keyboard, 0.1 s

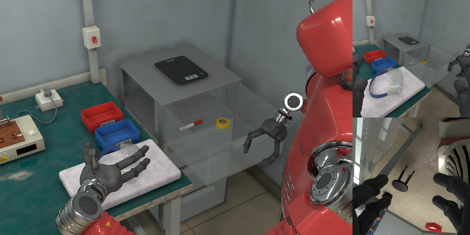R 311 1012 1177, -51 82 -27, 83 38 -42, 62, tips 18 -39 146, 18 39 146, -18 39 146, -18 -39 146. L -134 703 813, 21 15 97, 98 -11 -19, 126, tips 18 74 147, 18 -74 147, -18 -74 147, -18 74 147. Camera 1779, 1 59 81, 100 -2 0

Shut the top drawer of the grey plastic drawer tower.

R> a10 f1 w17 i1 e1
